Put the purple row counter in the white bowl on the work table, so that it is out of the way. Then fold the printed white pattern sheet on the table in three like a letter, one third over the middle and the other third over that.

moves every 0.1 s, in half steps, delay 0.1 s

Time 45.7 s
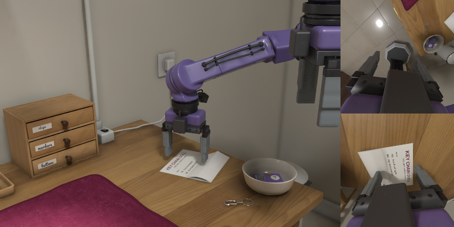C520 R509615479502600503409500541092e589540490 L556551387500600500503500600094e615485329

R497520503491504514500
R500520503
R501518502497502505500
R502512499
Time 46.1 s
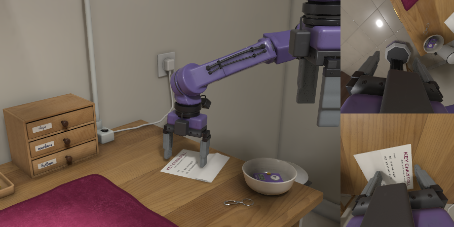C520 R509618480495600498410496543092e591541496 L556551387500600500504500600094e616485329

hold
hold
hold
R499508498503498497500
R497508497506496492500
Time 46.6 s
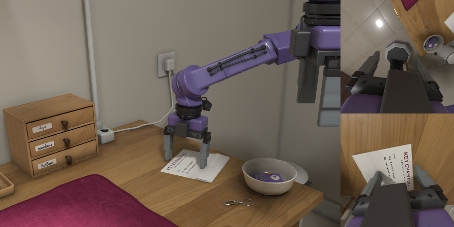C520 R509619479494600497410496543092e591542496 L556551387500600500503500600094e616485329

R499510496511494488500
R499510496512494487500
R499508496509494489500
R499508498503496495493
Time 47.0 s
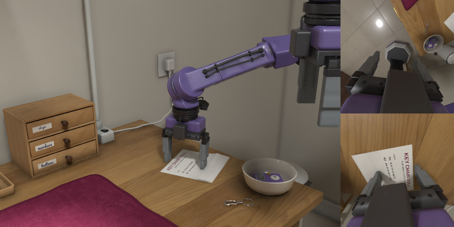C520 R509620479501600502408500540092e588545488 L556551387500600500503500600094e616485329

hold
R500508500498500501500
hold
R500508500498500501500
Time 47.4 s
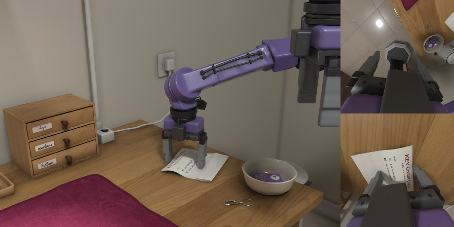C520 R509620479502600502408501540086e588545487 L556551387500600500504500600094e616485329

hold
R500508500496500501500
R500506500487500509500
R500504500475500517500
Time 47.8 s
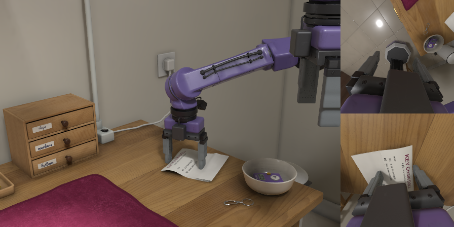C520 R509620479501600500408501540085e589545490 L556551387500600500503500600094e616485329

R500502500466500522500
R501502502460500521500
R501502502459500520500
R501502502459498520500
